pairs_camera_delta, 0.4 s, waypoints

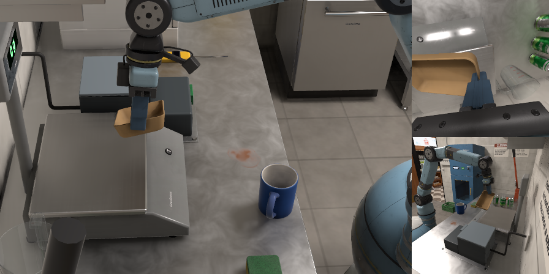R -129 -28 1230, -13 88 45, 13 47 -87, 2. Camera 1032, 3 -77 -64

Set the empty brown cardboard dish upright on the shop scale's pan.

position x=-47 y=+39 z=+21 rotation rx=+13.8 ry=-10.5 rz=+3.8 grip=-1
